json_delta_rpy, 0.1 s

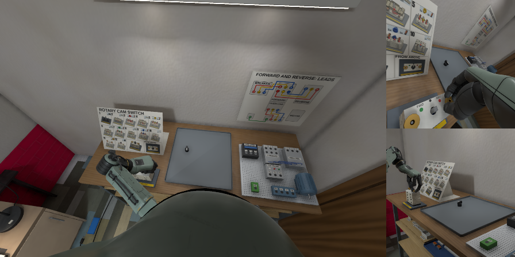R 400 338 110, 0 0 -100, 64 -77 0, 10, tips 19 41 149, 31 69 149, 8 72 150, -13 51 68. Base. Camera 103 16 952, 60 13 -79, 21 -98 0

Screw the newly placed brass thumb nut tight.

{"arm": {"grip": 0.00}}
